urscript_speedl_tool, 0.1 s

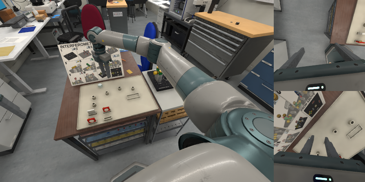R -214 478 590, 0 100 0, 78 0 -62, 45. L -540 403 191, 0 100 0, 87 0 50, 128. Camera 1340, 0 74 67, 100 0 0

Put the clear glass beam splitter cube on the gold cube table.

speedl(in_tool([-0.105, -0.108, 0.071, -0.03, 0.03, -0.21]), a=5) # right
rq_move(172) # right
speedl(in_tool([0.000, 0.000, 0.000, 0.00, 0.00, 0.00]), a=5) # left
rq_move(0) # left
